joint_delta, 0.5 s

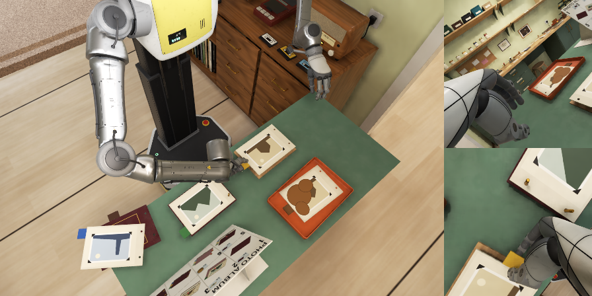R joints 49 42 -79 91 -108 50 -29, 500 -32 31, 6 84 -54, -4 -54 -84, 10, tips 15 32 134, 17 69 136, 7 47 80, -11 44 72. L joints -6 80 -38 123 -22 -21 88, 491 351 182, 35 -13 -93, -87 32 -38, 36, tips 14 -24 134, 26 -76 135, 7 -77 135, -11 -44 71. Torso joints 847. Base. Camera 851 -444 1108, -38 32 -87, 63 78 1

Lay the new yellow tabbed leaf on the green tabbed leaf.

R413524554477644380295490t502524493i504475491m500500496r500499497 L500500501500500501500501t500500500i500500500m500500500r500500500 B500500500
